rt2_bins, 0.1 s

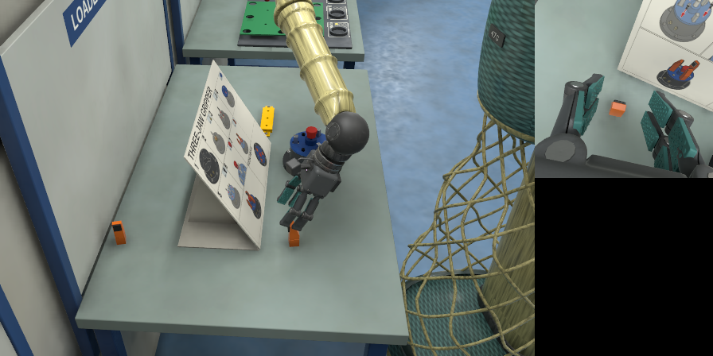R 638 97 103, 46 -4 -88, -8 -100 0, 62. Base. Camera 822 990 944, -11 -77 -63, -99 15 0

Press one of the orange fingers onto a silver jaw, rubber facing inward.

0 128 128 122 128 128 130 170 128 128 128
